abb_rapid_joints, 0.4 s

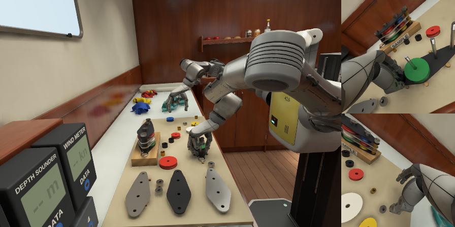R joints 81 78 -59 113 -105 77 -124, 581 -242 935, 0 0 -100, 100 1 0, 74, tips 11 6 134, 26 96 135, 7 96 135, -11 43 71. L joints 113 57 -101 127 -112 68 -79, 502 99 856, 0 0 -100, -100 0 0, 18, tips 15 -30 134, 26 -64 136, 7 -64 135, -11 -46 60. Torso joints 530. Base. Camera 593 818 1269, 3 -95 -32, -100 -1 -6
T_ROB_R: MoveAbsJ [81.2,78.0,-59.5,113.3,-104.7,76.9,-123.9], vmax, fine, tool0;
T_ROB_R: g_MoveTo 74.1;
T_ROB_R: Set_thumb [11.2,5.7,134.1];
T_ROB_R: Set_index [25.6,95.8,135.5];
T_ROB_R: Set_middle [6.8,96.2,135.5];
T_ROB_R: Set_ring [-10.6,43.5,71.3];
T_ROB_L: MoveAbsJ [113.5,56.6,-100.8,127.1,-111.8,67.7,-78.7], vmax, fine, tool0;
T_ROB_L: g_MoveTo 17.6;
T_ROB_L: Set_thumb [15.2,-30.4,134.2];
T_ROB_L: Set_index [26.3,-64.1,136.0];
T_ROB_L: Set_middle [7.0,-64.2,135.2];
T_ROB_L: Set_ring [-10.7,-46.4,60.1];
Set_torso [530.0];
Set_base [0.0,0.0,0.0];

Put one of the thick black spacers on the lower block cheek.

T_ROB_R: MoveAbsJ [81.6,71.1,-61.1,115.0,-109.7,79.3,-116.4], vmax, fine, tool0;
T_ROB_R: g_MoveTo 47.0;
T_ROB_R: Set_thumb [13.8,20.3,134.1];
T_ROB_R: Set_index [25.6,80.1,135.5];
T_ROB_R: Set_middle [6.7,80.2,135.5];
T_ROB_R: Set_ring [-10.6,43.5,71.4];
T_ROB_L: MoveAbsJ [114.5,58.4,-100.4,127.2,-110.1,67.7,-80.7], vmax, fine, tool0;
T_ROB_L: g_MoveTo 20.3;
T_ROB_L: Set_thumb [15.2,-29.1,134.2];
T_ROB_L: Set_index [26.4,-66.2,136.2];
T_ROB_L: Set_middle [7.0,-65.2,135.2];
T_ROB_L: Set_ring [-10.6,-45.6,60.8];
Set_base [-0.1,-0.1,0.0];
